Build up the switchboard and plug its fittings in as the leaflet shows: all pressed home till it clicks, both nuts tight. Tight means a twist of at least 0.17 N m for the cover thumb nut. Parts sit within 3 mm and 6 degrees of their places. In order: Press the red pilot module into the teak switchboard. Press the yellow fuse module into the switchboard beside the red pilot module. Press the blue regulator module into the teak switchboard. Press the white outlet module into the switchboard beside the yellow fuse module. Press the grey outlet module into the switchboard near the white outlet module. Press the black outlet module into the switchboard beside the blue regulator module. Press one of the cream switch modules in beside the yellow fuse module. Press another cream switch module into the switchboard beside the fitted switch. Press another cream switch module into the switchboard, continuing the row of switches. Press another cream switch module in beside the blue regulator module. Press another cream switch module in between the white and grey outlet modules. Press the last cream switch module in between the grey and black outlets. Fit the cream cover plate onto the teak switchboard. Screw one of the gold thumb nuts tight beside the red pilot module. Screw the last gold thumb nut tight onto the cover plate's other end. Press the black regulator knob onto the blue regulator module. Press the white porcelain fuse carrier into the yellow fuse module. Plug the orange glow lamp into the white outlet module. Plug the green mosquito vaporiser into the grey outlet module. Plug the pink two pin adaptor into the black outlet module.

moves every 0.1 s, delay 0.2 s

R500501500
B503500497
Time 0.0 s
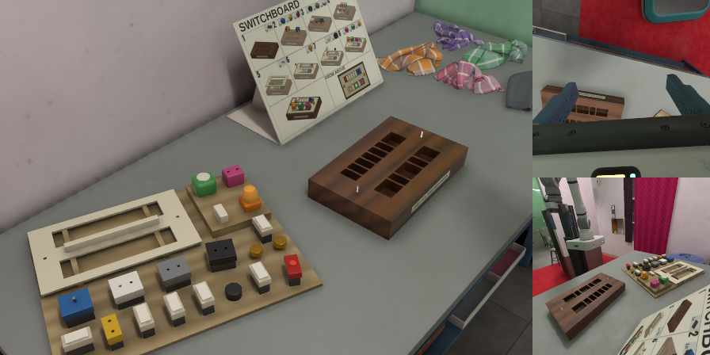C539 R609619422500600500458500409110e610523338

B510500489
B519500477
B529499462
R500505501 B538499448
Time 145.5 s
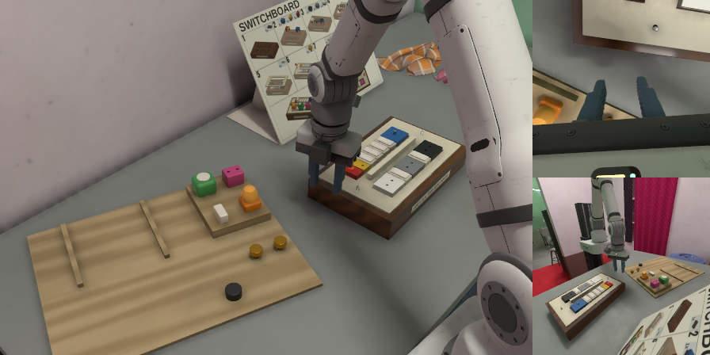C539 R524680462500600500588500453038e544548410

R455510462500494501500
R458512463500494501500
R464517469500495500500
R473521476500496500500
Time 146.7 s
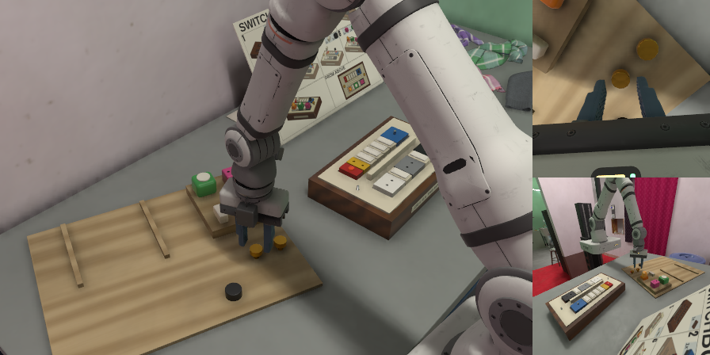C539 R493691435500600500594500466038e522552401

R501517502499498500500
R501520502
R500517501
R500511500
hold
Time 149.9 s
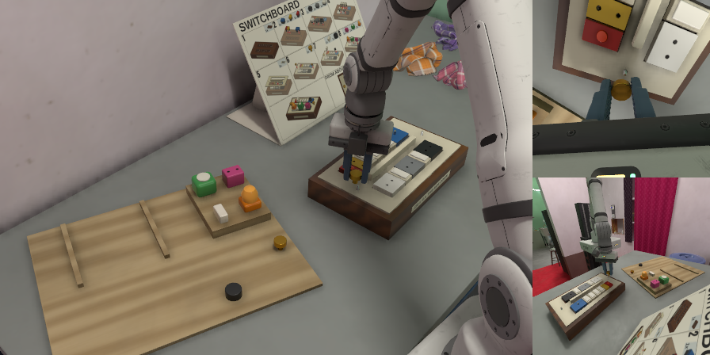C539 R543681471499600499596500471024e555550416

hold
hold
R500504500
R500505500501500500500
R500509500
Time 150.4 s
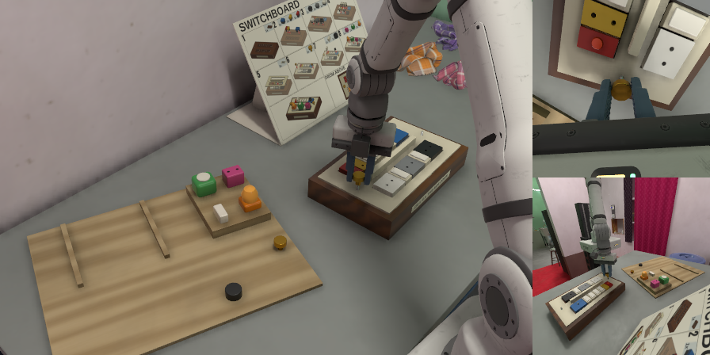C539 R543682471500600500596500471024e555550416

R500511500
R500510500
hold
hold
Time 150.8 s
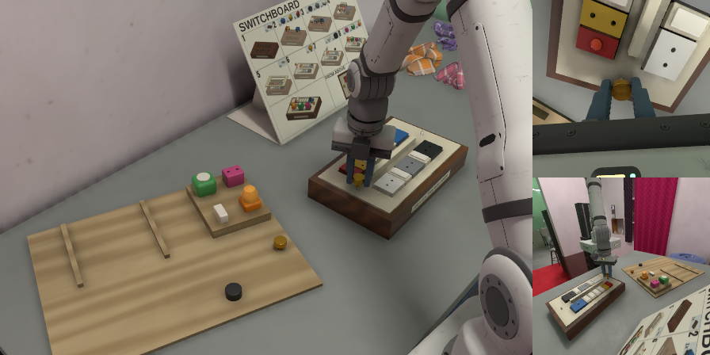C539 R543684471500600500596500471024e555551417

hold
R500505500
R500507499500504500500
R500507499500522500500
R500505499500542500500
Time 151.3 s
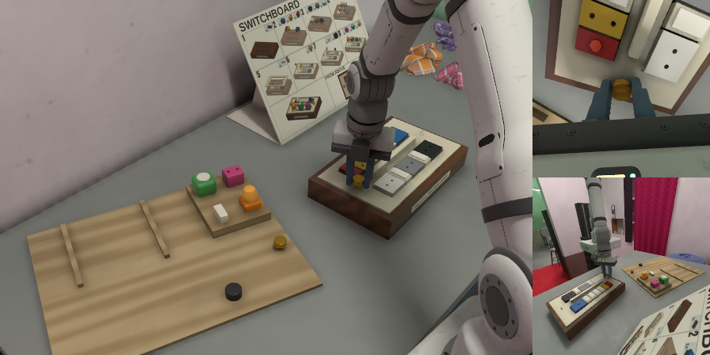C539 R543684471500600501596500471024e555551417

R500505499500554500500
R500505500500557500500
R500505500500557500500
R500505500500557500500
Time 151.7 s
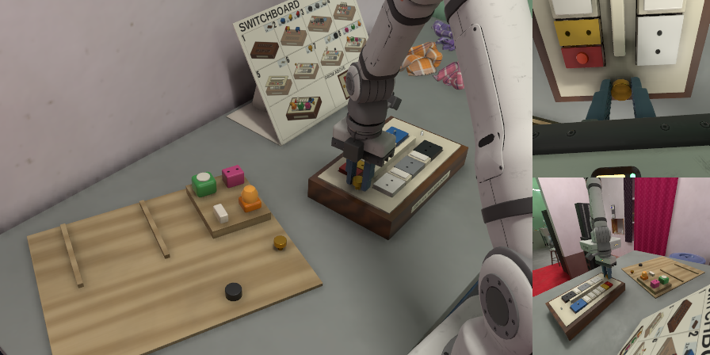C539 R543685471500600501564500423024e555552418

R500505500500557500500
R500505500500557500500
R500505500500557500500
R500504500500557500500
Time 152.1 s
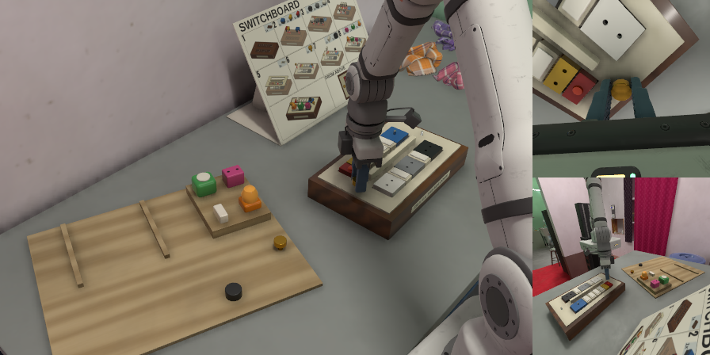C539 R543685471501600500491500400024e555552418

R500504500500556500500
R500504501500556500500
R500504501500557500500
R500504501500557500500
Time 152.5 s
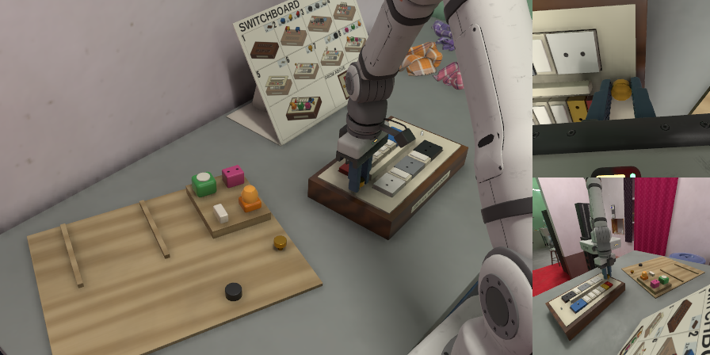C539 R543685470501600500429500429024e555552418

R500504501500556500500
R500504501500556500500
R500504501500557500500
R500504501500557500500
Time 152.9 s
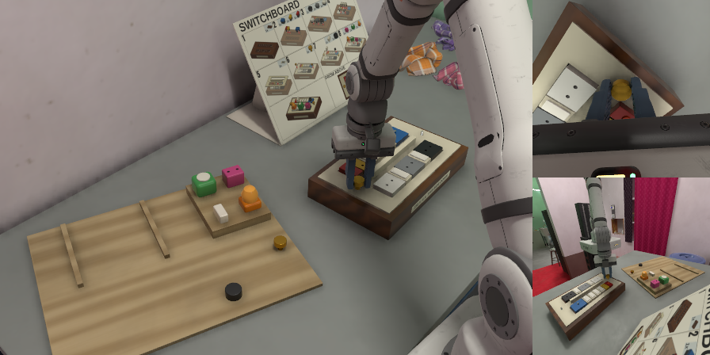C539 R543685470500600499400500500024e555552418

R500504501500557500500
R500504501500556500500
R500504501500556500500
R501504501500556500500
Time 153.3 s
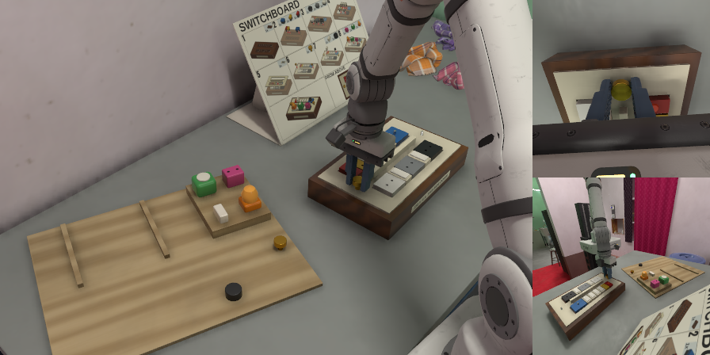C539 R543685470500600499430500571024e555552418

R501504501500557500500
R501504501500557500500
R501504500500557499500
R501504500500556499500
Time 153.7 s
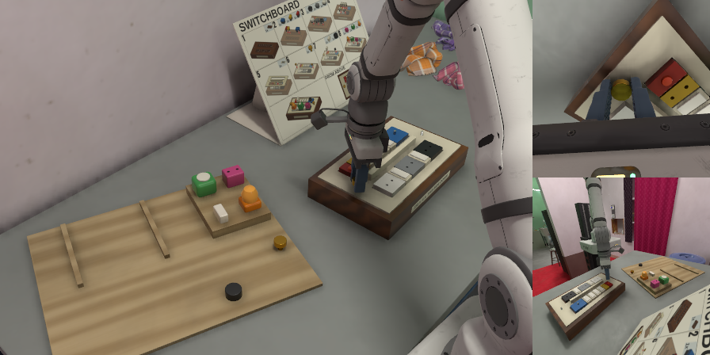C539 R543685471499600500511500599024e555552418

R501504500500556500500
R501504500500553500500
R501504500500535500500
hold
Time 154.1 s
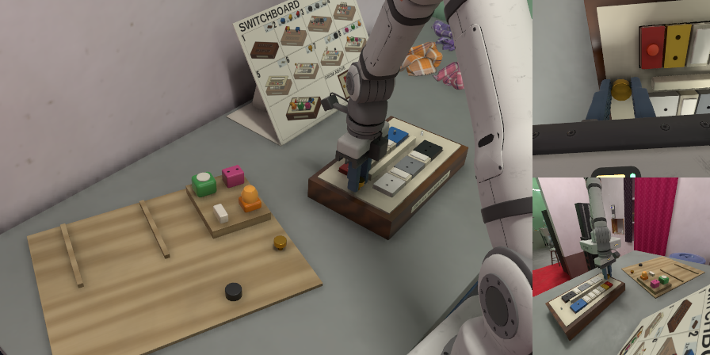C539 R543685471499600500572500570024e555552418

hold
R501504500500500500500
hold
R501504500500496500515
R501504500500488500508
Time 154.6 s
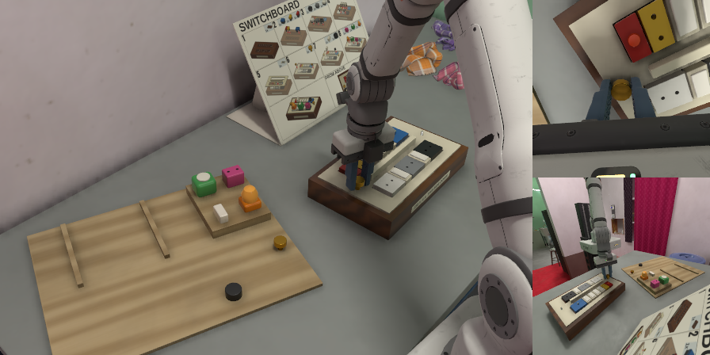C539 R543685471499600500590500544024e555552418

R501504500500474500500
R500504500500458500500
R499504499500447500500
R499504499500443500500
